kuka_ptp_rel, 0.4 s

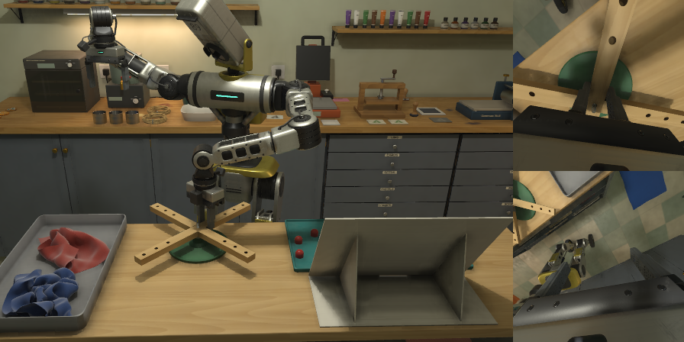R joints 15 112 26 115 -49 114 -143, 251 -353 408, 0 0 -100, 0 -100 0, 110. L joints 86 19 -102 91 -94 77 46, 441 40 70, 0 0 -100, 44 90 0, 29. Torso joints 471. Base. Camera 1553 485 761, -88 -23 -40, -26 97 1

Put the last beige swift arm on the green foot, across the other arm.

L: PTP_REL {A1 0.01, A2 -0.02, A3 0.02, A4 -0.03, A5 0.03, A6 0.05, A7 -0.01}
L: GRIP(43.4)
